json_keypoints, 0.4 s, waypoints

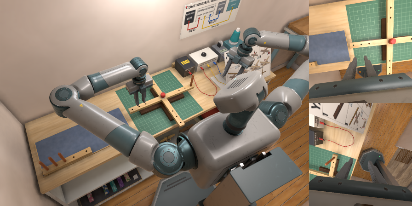R 407 -351 249, -3 14 -99, -97 -25 0, 60. L 499 162 190, 0 -1 -100, 9 -100 1, 29. Base. Camera -155 410 1101, 54 -27 -80, -42 -90 3
{"right": {"points": [410.8, -367.8, 367.7, 445.7, -340.8, 249.1, 367.9, -361.3, 248.8]}, "left": {"points": [498.4, 163.6, 309.6, 501.1, 138.0, 189.9, 496.9, 186.5, 189.3]}, "base": [0.0, 0.0, 0.000]}

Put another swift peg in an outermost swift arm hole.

{"right": {"points": [410.9, -367.3, 368.0, 445.9, -340.5, 249.3, 368.0, -361.0, 249.1]}, "left": {"points": [471.4, 323.8, 307.1, 473.5, 299.0, 187.2, 469.3, 347.6, 187.1]}, "base": [0.0, -0.2, 0.000]}
